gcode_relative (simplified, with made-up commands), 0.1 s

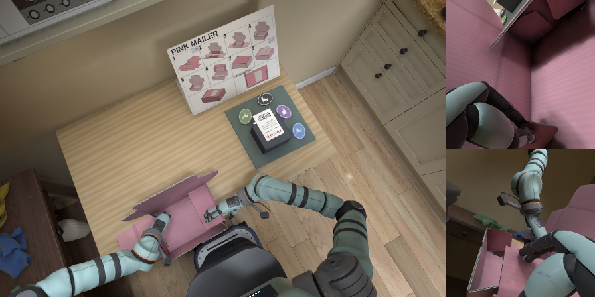R 287 -50 961, -24 51 -82, 32 84 43, 78, tips 13 -6 104, 18 84 106, 4 85 105. L 371 135 921, 17 14 -98, -65 76 0, 0, tips 12 -33 104, 14 -41 105, 5 -38 53. Base. Camera 262 -54 1940, 24 -12 -96, -45 -89 0

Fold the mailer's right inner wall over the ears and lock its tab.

T1 G91 G1 X-2.3 Y0.2 Z0.2 A0.2 B0.7 C-0.7 S77.3
T1 M100 (middle) -0.3 -1.0 -0.4
